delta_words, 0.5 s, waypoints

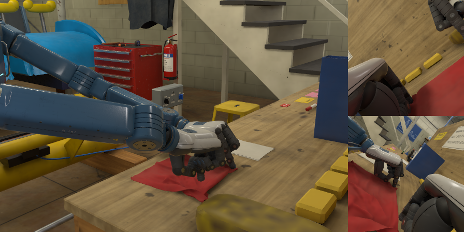R 71 426 890, 26 94 24, 69 -35 63, 0, tips 30 63 114, 25 67 176, 9 62 106, -14 57 94, -32 55 85. L 180 471 1074, 59 74 -32, -63 67 40, 0, tips 30 -63 114, 24 -69 177, 9 -62 105, -14 -57 94, -31 -55 85. Camera 1345, 0 28 96, 100 1 0

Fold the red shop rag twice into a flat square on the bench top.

R left 5 down 23 away 41 tipaway 0t500500500i500501501m500500500r500500500l500500500 L left 1 down 7 away 2 tipaway 0t501499501i502512496m500500501r500500500l500501500
